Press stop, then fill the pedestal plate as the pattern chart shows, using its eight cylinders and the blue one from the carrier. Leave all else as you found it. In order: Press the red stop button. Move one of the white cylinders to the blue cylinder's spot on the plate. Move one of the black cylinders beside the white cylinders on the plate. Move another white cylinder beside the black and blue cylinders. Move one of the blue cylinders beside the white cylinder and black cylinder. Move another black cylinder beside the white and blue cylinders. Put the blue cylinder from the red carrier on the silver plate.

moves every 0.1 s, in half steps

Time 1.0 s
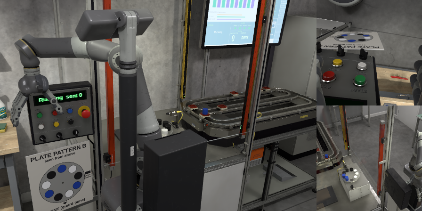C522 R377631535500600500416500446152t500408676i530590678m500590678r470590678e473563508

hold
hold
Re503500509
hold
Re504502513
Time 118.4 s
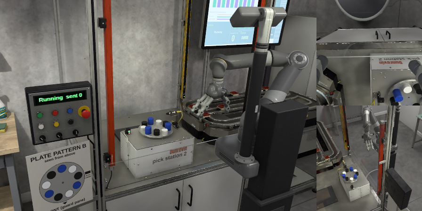C522 R583665636500600500408500462140t500417675i530625657m500580678r470624657e681590632

hold
hold
hold
hold
hold
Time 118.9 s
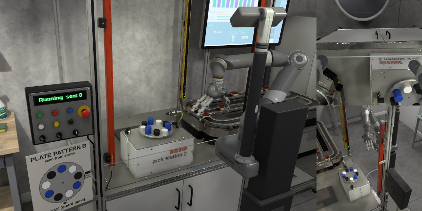C522 R583665636500600500408500462140t500417675i530625657m500580678r470624657e681590632

done
